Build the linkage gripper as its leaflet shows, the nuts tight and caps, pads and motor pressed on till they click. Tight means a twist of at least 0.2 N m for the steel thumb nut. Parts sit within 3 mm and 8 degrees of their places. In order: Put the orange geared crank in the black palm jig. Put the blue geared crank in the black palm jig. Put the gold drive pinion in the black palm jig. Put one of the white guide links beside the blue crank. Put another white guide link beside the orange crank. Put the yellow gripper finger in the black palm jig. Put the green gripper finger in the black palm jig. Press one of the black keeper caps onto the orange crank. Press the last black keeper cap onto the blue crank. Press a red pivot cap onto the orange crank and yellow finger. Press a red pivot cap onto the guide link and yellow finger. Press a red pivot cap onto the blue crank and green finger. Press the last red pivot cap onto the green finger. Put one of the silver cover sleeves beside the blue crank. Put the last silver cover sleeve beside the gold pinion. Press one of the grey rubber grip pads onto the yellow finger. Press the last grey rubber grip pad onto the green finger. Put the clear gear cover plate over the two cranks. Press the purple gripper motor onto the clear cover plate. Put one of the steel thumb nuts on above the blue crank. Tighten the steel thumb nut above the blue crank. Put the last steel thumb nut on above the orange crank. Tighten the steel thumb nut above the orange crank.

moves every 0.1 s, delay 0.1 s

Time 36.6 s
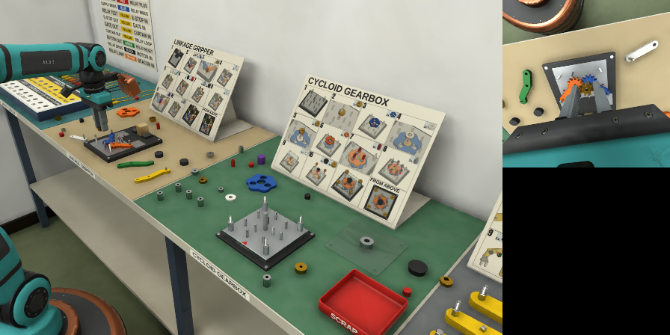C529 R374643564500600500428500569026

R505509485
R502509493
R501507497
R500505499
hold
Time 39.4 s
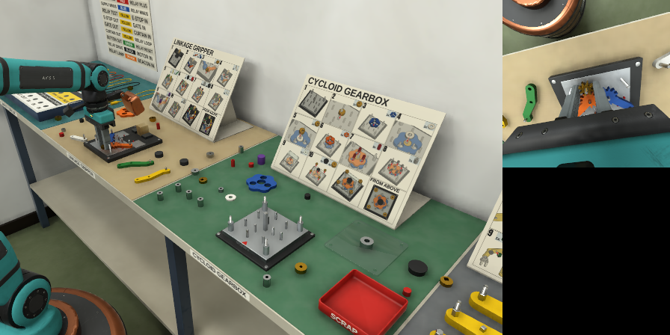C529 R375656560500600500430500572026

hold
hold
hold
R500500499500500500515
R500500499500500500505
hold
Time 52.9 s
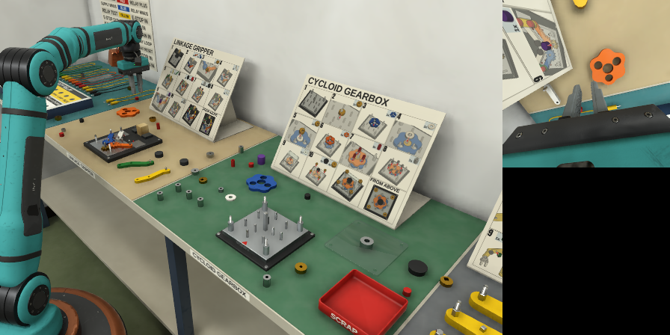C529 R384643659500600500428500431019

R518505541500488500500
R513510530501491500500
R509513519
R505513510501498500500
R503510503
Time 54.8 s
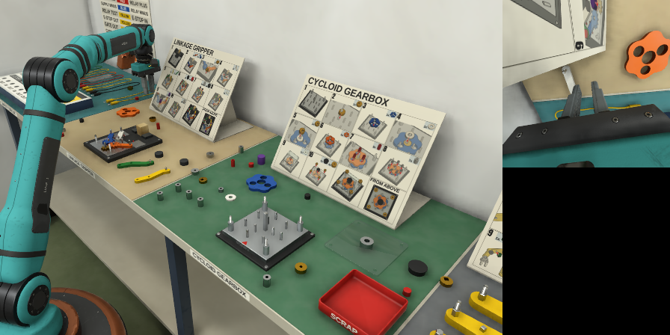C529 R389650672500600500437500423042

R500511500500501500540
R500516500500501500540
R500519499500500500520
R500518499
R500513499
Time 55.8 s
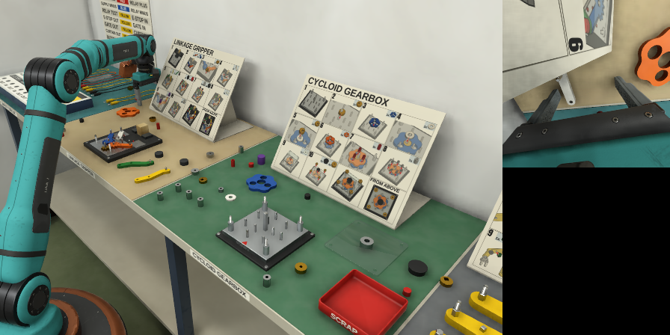C529 R389660673500600500436500423101

R500498498500500500460
R500498498500500500460
R500498499500500500460
R500499499500500500460
R500499499500500500460
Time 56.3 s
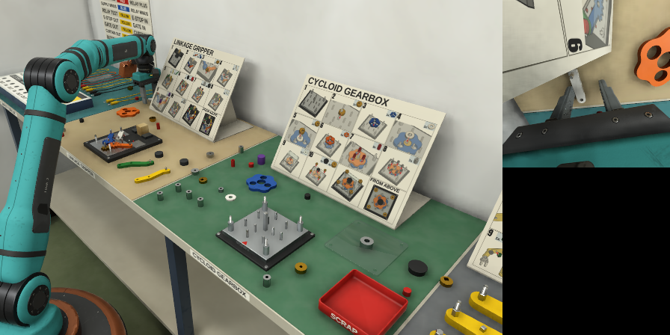C529 R389659673500600500436500423026

R500499499500500500474
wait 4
R501497498
R501491498
R501483498
R500476499
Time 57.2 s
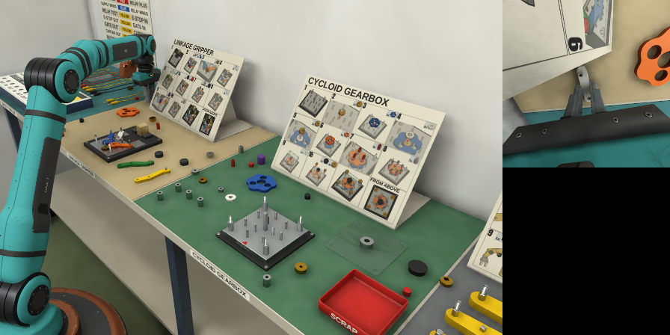C529 R389658673500600500436500423015

R500475499
R500479499
R500485499
R501491498
hold
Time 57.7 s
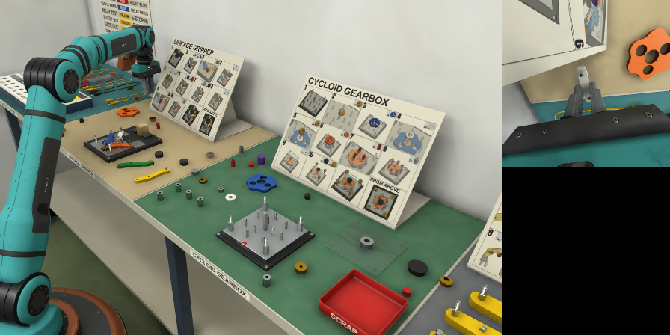C529 R389651673500600500436500423015

R501497499
hold
hold
hold
R500489498
R500478498
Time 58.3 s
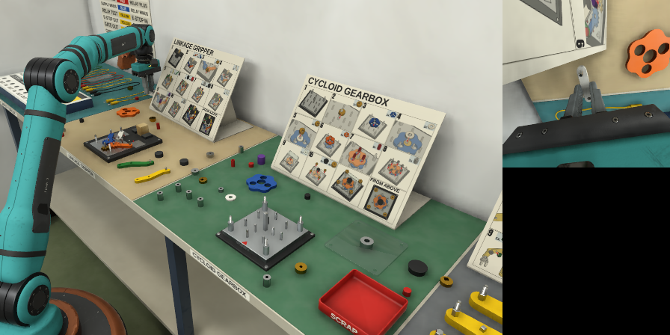C529 R389650673500600500436500423015

R500461497
R500448494
R501438483500498500500
R502437468500495500500
R502449447500492500500
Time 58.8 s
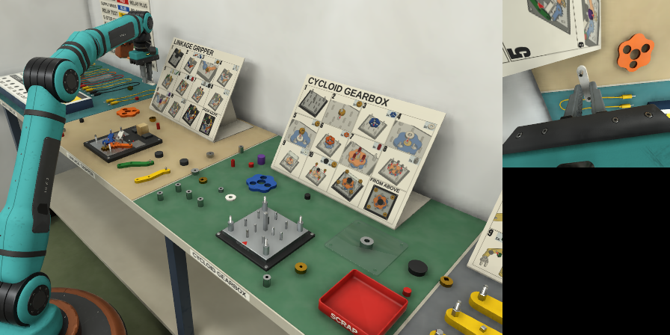C529 R389633670500600500437500422015

R502466431500489501500
R502483421500488501500
R503492418500487500500
R503497417500487500500
R503499416500486500500
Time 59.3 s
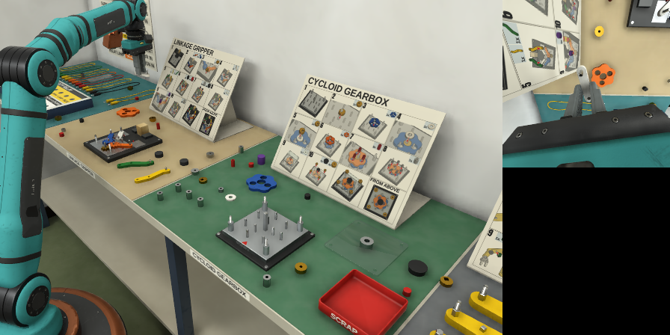C529 R390621642500600501450501413015

R502499416499486500500
R503498416499486500500
R503498417499487500500
R503499417500487500500
R502500417500487500500
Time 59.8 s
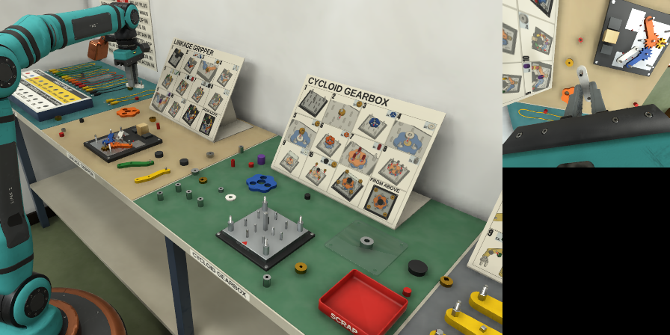C529 R391622608500600501468501405015

R502503418499487500500
R502513426499488500500
R502524436499490500500
R501537453499493500500
R501543469499495500500
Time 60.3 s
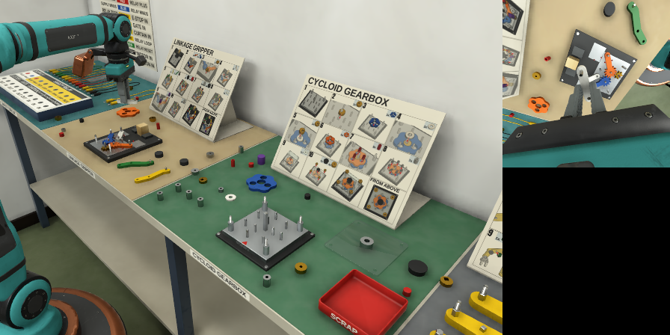C529 R391627577500600501485501401015

R500544484
R500541492
R499534496
R499528498
R499519499
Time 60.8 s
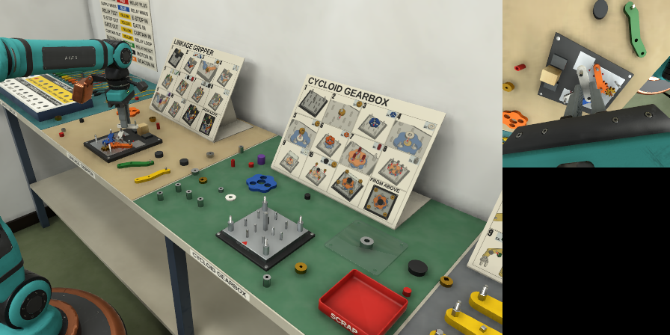C529 R391644571500600500489500401015

R500513500
R500508499
R500505499
R500503499
hold
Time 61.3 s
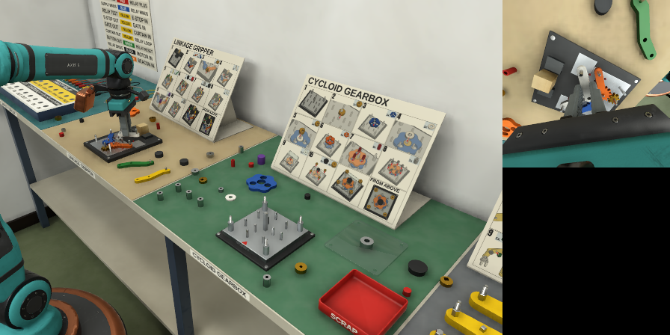C529 R391649571500600500489500401015

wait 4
R499499499
R499500500
hold
hold
R499499499
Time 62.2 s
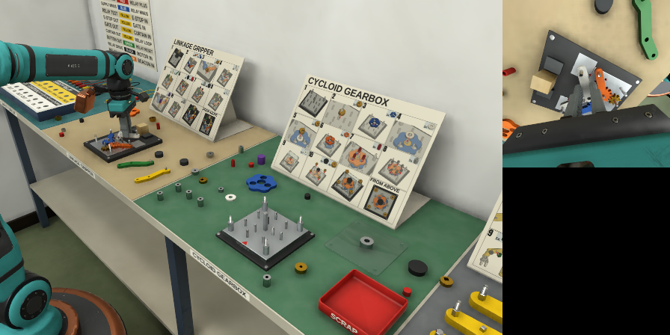C529 R391650571500600500489500401015

hold
hold
R500500499
R500502499
R500504499
R499505499
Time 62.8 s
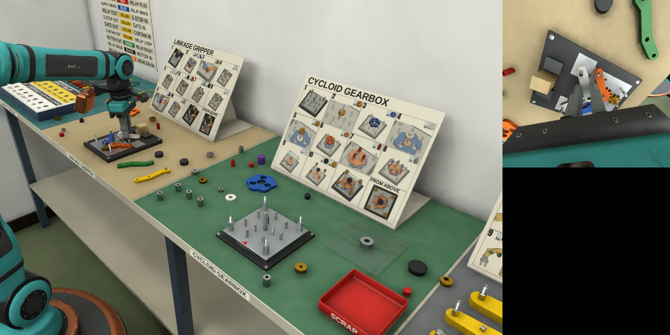C529 R391651571500600500489500401015

R499505499
R499505499
R500505499
R500506499
R499506499
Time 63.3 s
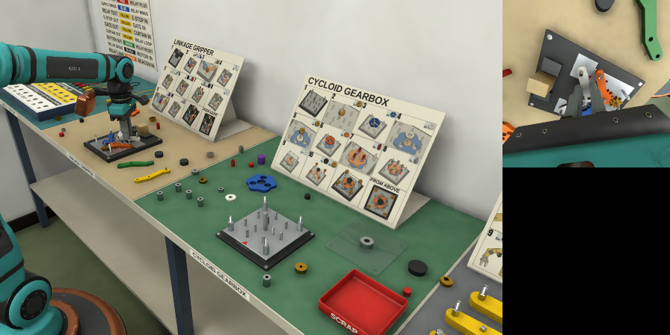C529 R391653571500600500489500401015

R499505499
R499505499
R499505499
R499505499
hold
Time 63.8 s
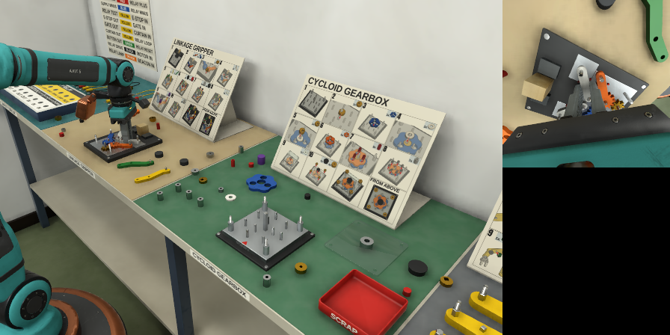C529 R391656571500600500488500401015

hold
hold
R499500499500500500514
R499500499500500500504
R500497499
R500492498
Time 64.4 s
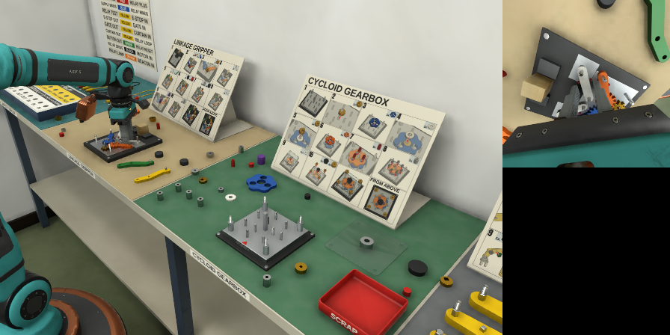C529 R391656571500600500489500401020

R500483499
R499475499
R501471496500505500500
R504473489500513500500
R508477481500525500500
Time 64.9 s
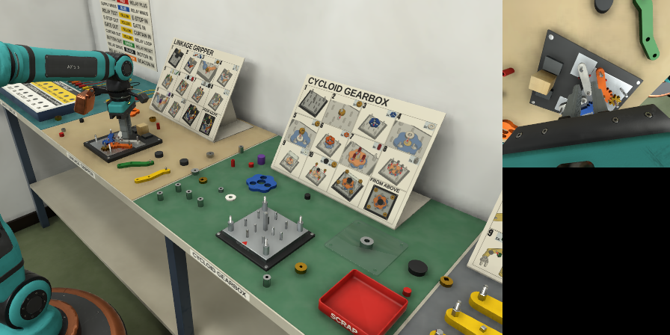C529 R391649571500600500486500401019

R512483472500536500500
R514489466500545500500
R515494463500549500500
R516496462500550500500
R516498462500550500500
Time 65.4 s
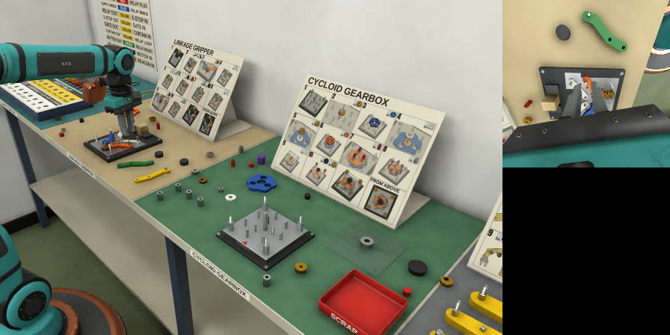C529 R396643559500600500436500423019

R516499461500551500500
R516499461500551499500
R516499461500551499500
R516499462500550499500
R516499462500550500500
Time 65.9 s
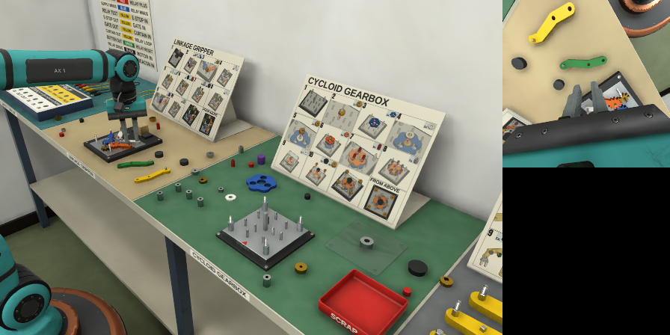C529 R403643543500600500401500486019

R516499462499550500500
R516500463499549500500
R515500464499547499500
R514500467499544499500
R512501469499540499500
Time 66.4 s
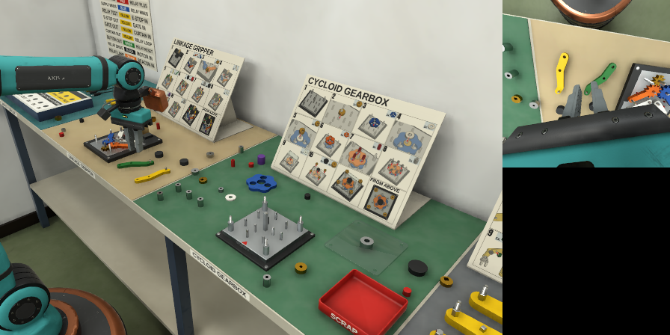C529 R410643528499600501416499554019

R511503473500535499500
R509505477500530499500
R507507481500524499500
R505511486499517500500
R504513491499511500500
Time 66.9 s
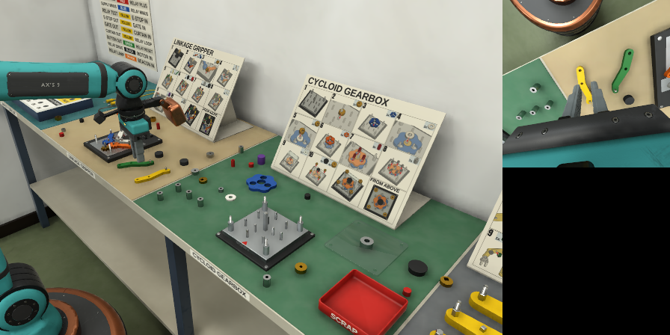C529 R414645518500600501449499586019

R502512495
R500509498
R499505499
hold
hold
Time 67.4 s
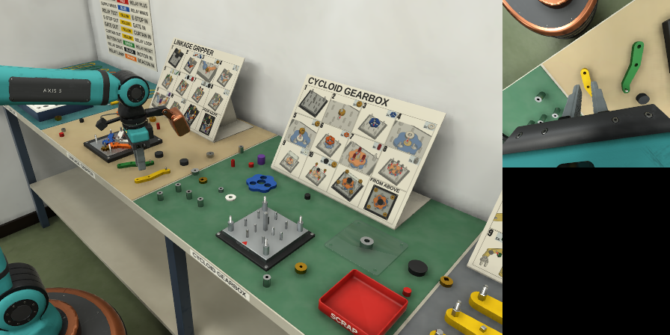C529 R414650516500600500456500590019

R500500499
hold
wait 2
R500506500500500500512
R500513500
R500521500
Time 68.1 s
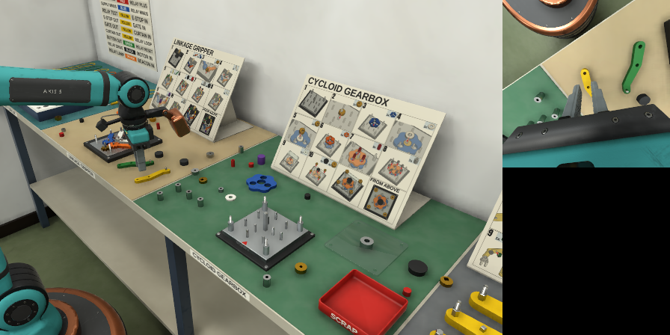C529 R415651516500600500455500590031

R500523499
R500520499
R500516499
R499510499
hold
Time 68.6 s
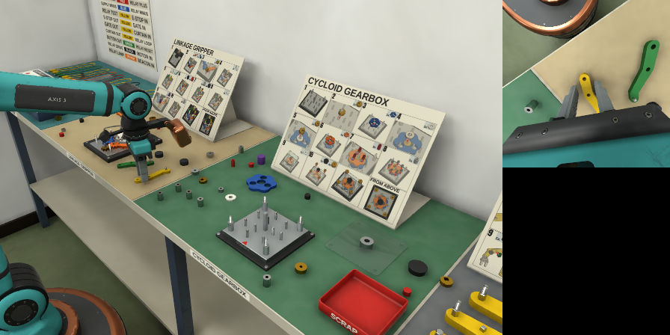C529 R415659516500600500455500589031

R499501499
hold
hold
R500499500500500500469
hold
hold
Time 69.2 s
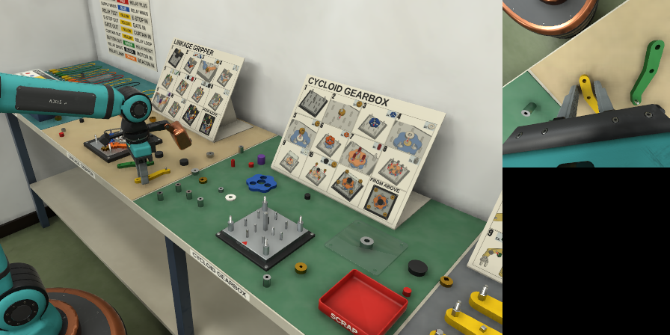C529 R415660516500600500455500590017

hold
R499499499
hold
R499495499
R499488499
R499480499
R499476499
R500477500
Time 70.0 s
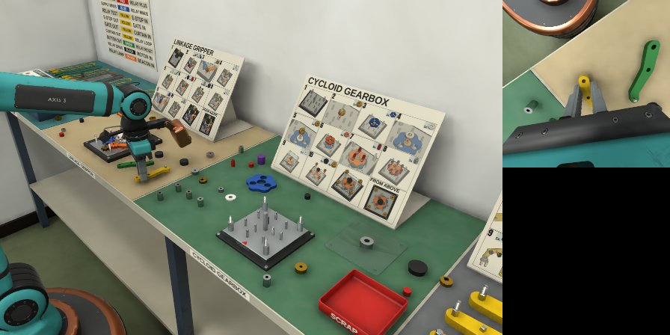C529 R415656516500600500455500589017

R500482500
R500488500
hold
hold
hold
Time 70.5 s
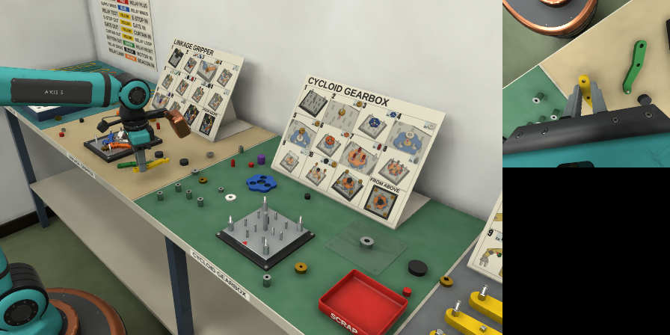C529 R415651516500600500455500589017

R498491502
R496482507501498500500
R491476522501494499500
R485476538500489499500
R479483555500485500500
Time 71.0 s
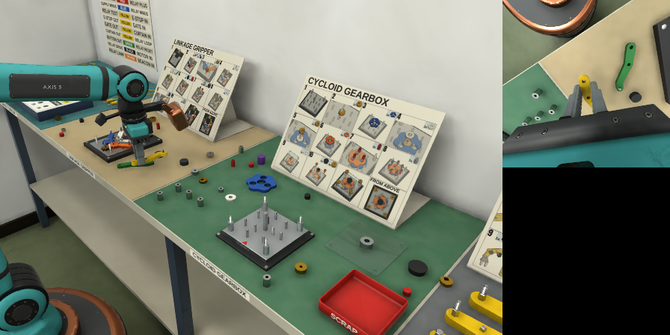C529 R413645522501600500451500587017

R475489566500482501500
R474495569501482501500
R474497567501482501500
R476499561501484501500
R479500555501486501500
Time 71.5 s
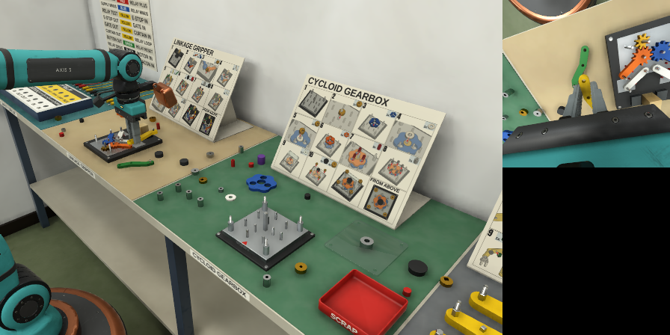C529 R403642549500600499431501572017

R482502548501488500500
R484504540501489500500
R488507530501492500500
R491510521501494501500
R495511512
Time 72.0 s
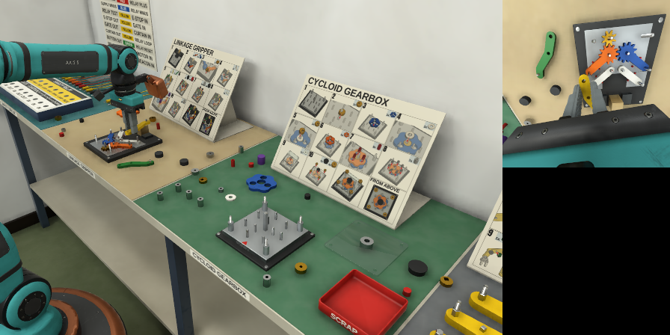C529 R397644565500600500421500561017

R498509505
R499507501
R500505499
R499503499
R500502499
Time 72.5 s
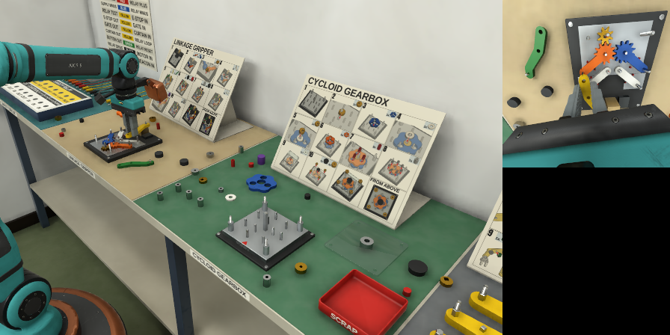C529 R397648567500600500420499560017

hold
hold
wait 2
R499501499500499499500
R499503498500498499500
R499505498
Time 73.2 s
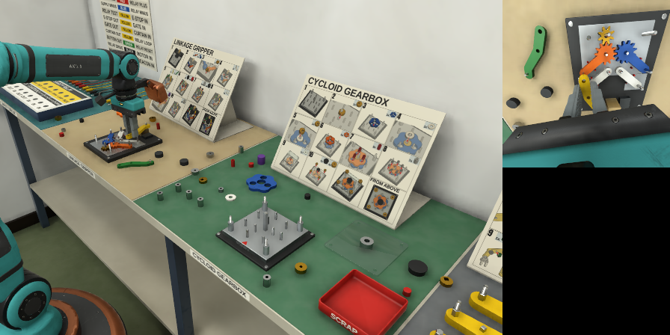C529 R397649567500600500420500559017

R500505498500499500500
R500505499
R500505499
R499506499
R499506499
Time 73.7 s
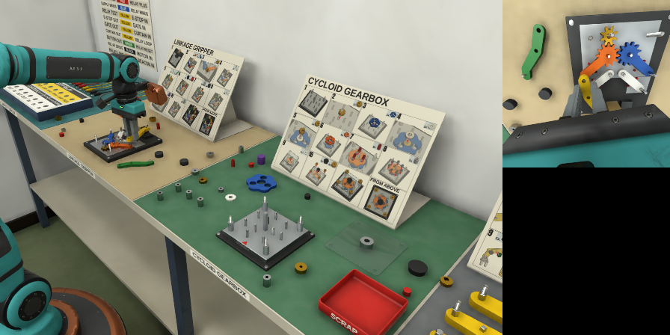C529 R397651566500600500419500559017

R499506499
R500505500
R500505500500501500500
R500504500
R500503500
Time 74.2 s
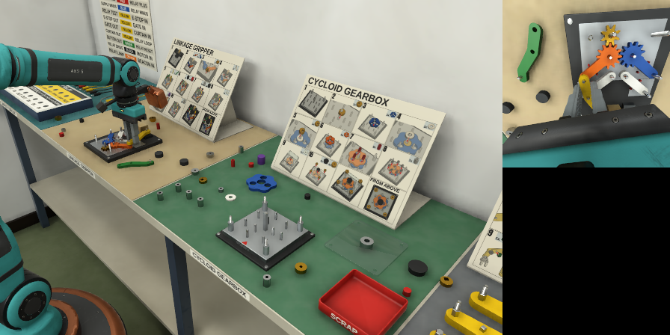C529 R397654567500600500420500559017

hold
hold
hold
R499499499500500500515
R499499499500500500505
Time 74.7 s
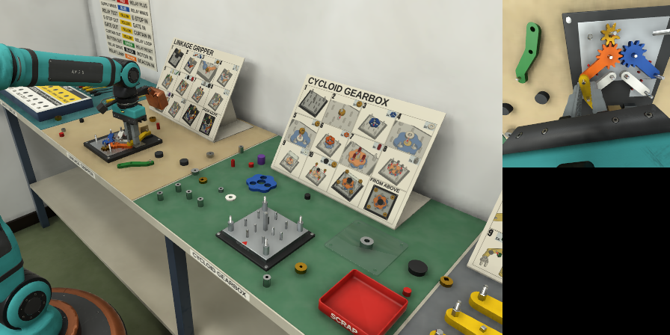C529 R397655567500600500420500559030

R499498499
R500494499
R500489499
R500483500
R499478498500501500500
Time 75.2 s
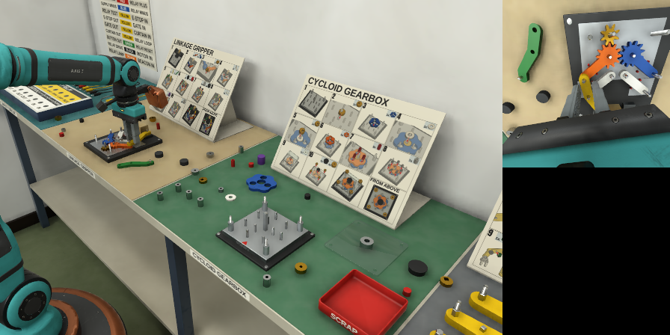C529 R397652567500600500420500559022

R499475490500506500500
R499475478500512500500
R500479464500520500500
R500486453500526500500
R500493448500529500500
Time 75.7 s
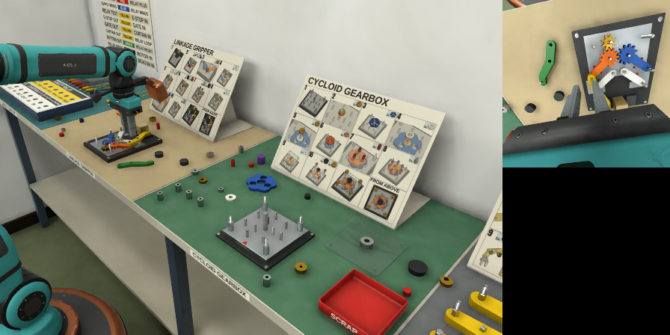C529 R397643557500600500432500574022

R499499450500528500500
R499503456500525499500
R499507463500521499500
R500511473499515500500
R500514482499509500500
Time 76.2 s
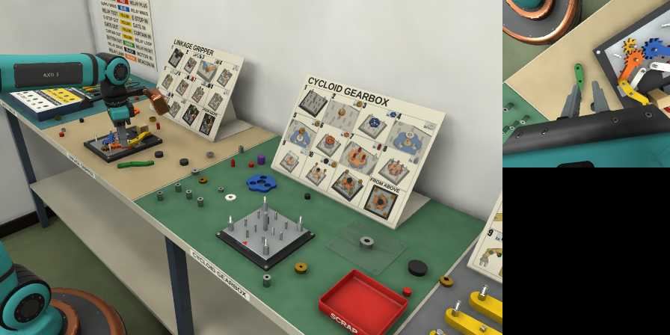C529 R396645540500600501462499592022

R500514491499504500500
R500511496
R499507498
R499504499
hold
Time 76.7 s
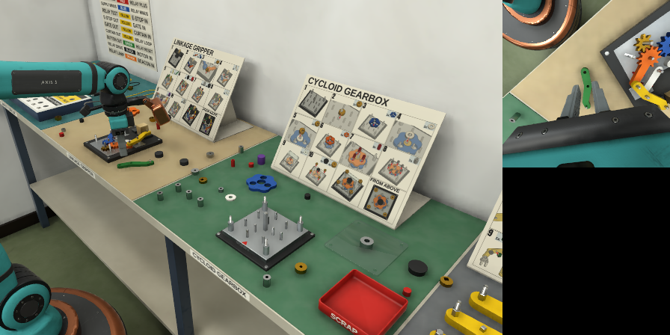C529 R396650538500600500465500594022

R500500499
hold
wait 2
R499506500500501500509
R500513500500502500500
R500521500
